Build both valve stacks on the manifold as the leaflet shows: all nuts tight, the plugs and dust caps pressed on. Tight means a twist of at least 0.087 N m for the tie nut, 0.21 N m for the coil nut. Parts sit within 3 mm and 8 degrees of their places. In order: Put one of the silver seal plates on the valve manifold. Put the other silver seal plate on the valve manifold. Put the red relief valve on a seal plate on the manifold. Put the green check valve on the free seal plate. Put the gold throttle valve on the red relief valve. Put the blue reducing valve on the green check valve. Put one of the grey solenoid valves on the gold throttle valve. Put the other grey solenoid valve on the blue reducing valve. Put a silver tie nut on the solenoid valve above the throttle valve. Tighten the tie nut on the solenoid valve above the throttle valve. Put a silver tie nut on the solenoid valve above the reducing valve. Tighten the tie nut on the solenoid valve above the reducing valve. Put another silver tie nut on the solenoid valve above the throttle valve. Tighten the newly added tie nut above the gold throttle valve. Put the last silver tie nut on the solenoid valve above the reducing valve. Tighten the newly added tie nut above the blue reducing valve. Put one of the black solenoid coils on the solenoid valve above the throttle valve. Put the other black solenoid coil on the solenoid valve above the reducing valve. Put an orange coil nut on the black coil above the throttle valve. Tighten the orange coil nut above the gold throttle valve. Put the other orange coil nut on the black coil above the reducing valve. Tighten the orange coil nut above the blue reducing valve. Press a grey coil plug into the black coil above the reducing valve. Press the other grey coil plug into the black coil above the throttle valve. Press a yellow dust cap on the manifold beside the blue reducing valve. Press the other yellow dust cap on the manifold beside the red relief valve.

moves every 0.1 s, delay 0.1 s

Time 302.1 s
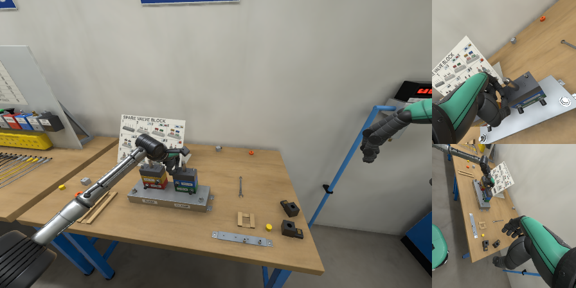C532 R575538296500600500441500581062t515508624i521585625m504585625r487585622l472588609e627536217 L457610371500600500484500401000t518464606i518443608m507456564r490459557l478459552e413577273

L500501498500518500500
L500501498500518500500t501482488r499498499l500499499
L501501498500518500500
L501501498500519500500
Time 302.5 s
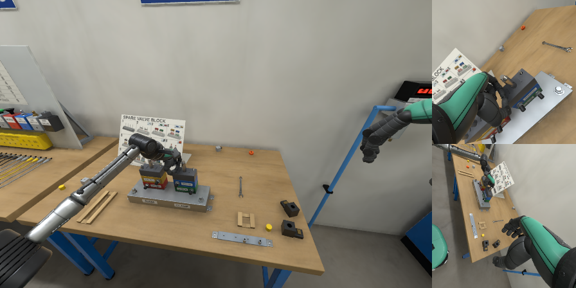C532 R575538296500600500441500581062t515508624i521585625m504585625r487585622l472588609e627536217 L456610371500600500460500408000t520464606i518443608m507455563r490457556l478458551e412576274

L501501498500518500500
L501501498500512500500
hold
hold
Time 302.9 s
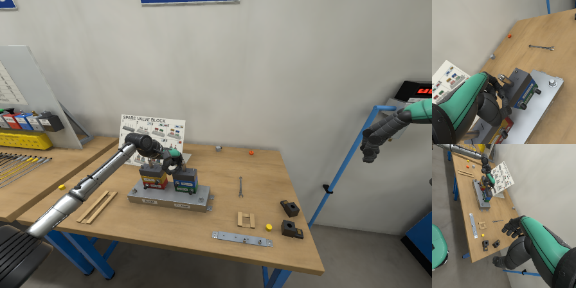C532 R575538296500600500441500581062t515508624i521585625m504585625r487585622l472588609e627536217 L456610371500600500446500416000t521464606i518443609m507455563r490457556l478458551e412575274

L500499499500500500500
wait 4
Lt498488493i503515491
Lt500497498i501504498
Lt500501500i500499500
Lt500502500i500498500
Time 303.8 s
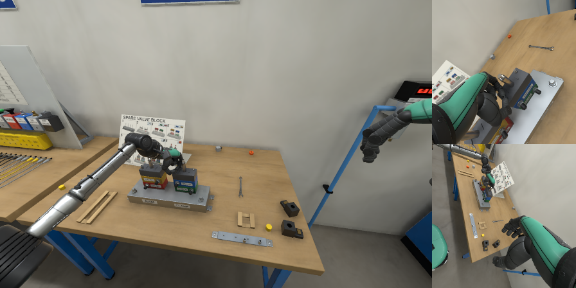C532 R575538296500600500441500581062t515508624i521585625m504585625r487585622l472588609e627536217 L456610371500600500446500416000t521464606i518443609m507455563r490457556l478458551e412575275

Lt500503500i500498500
Lt500503500i500498500
Lt500507501i499493499m500501503r500501502l500501501
Lt498506500i499492498m500501506r501504503l501503503
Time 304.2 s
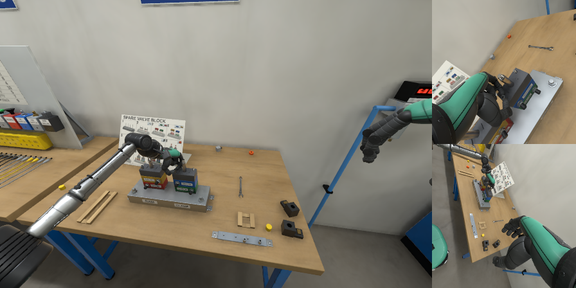C532 R575538296500600500441500580062t515508624i521585625m504585625r487585622l472588609e627536217 L456610371500600500446500416006t521468606i518439609m507455564r490457556l478458551e412575275

Li499495499r500501505l500501504
Lt498501500m499500506r500501504l500501503
Lt498500500m499500505r500499505l501501506
Lm500500504r500501505
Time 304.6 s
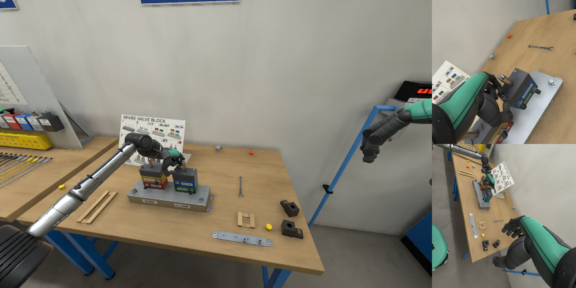C532 R575538296500600500441500581062t515508624i521585625m504585625r487585622l472588609e627536217 L456610371500600500446500416012t518472606i517433608m506456571r490459562l478460556e412575275

Lm500500502
Lm500500502r500500502
Lm500500501r500500501
hold
Rt500497501i499504501m500492498r500497499
Rt500490501i497511501m500477487r500479493l502488501
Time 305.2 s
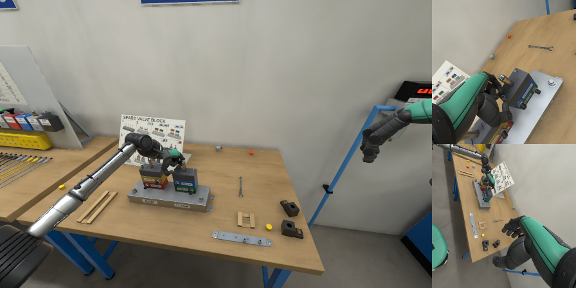C532 R575538296500600500441500581062t515508625i521586626m504584625r487585622l472588609e627536217 L456610371500600500446500416012t517472606i517433608m506456574r490460566l479461559e412575275

Rt500484499i495515499m501462466r501462476l505465492
Rt500484498i495515498m502468459r502460453l507452468
Rt500489498m502483468r503478456l505466453
Ri498505499r501493473l502487461
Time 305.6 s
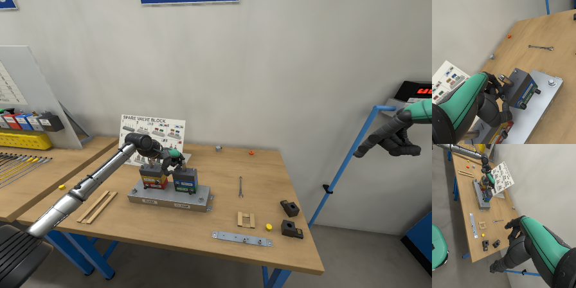C532 R575538296500600500441500581069t515490624i516604624m506544583r490541578l479538580e627536217 L456610371500600500446500416012t517472606i517433608m506456574r490460566l479461559e412575275

Rm501498493r500499493l500501483
Rm500500495r500500498l501500496
R497501501t500503501i500497501r500500496l500501497 L500496500
R488507506500502500500t500509501i500493501 L499485499
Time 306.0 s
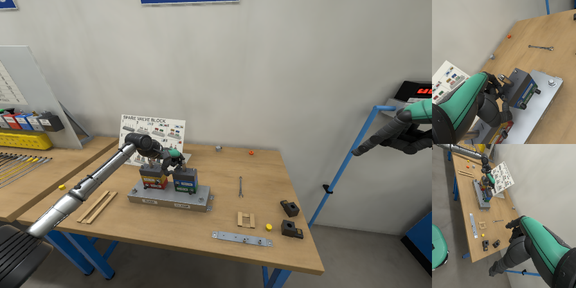C532 R575538296500600500441500581070t515489623i515603624m506543575r490540569l479538562e627536218 L456609371500600500446500416012t517472606i517433608m506456574r490460566l479461559e412575275

R476513512500504500500t500511501i500488501 L497474493
R463520519500505500500t500512500i500490500 L489467478500499500500
R454526523500506500500t500509497 L481465464500498500500
R448529525500507500500t500510491i500493491 L476465454499497500500
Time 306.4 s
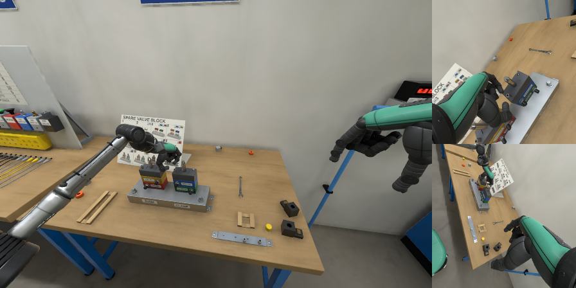C532 R561546303500600499446501584049t515503624i515590626m506543575r490540566l478539560e628534229 L452597363499600501447501415012t517472606i517433608m506456574r490460566l479461559e404573270

R446529526501508500500t501512483i500489484 L475466450499497500500
R446530527501508500500t501510485i501490483 L475466449499498500500
R448532527501507500500t501510490i501491489 L475466449499498500500
R453539525501507500500t501511497i502490497e478518560 L475466449498498500500
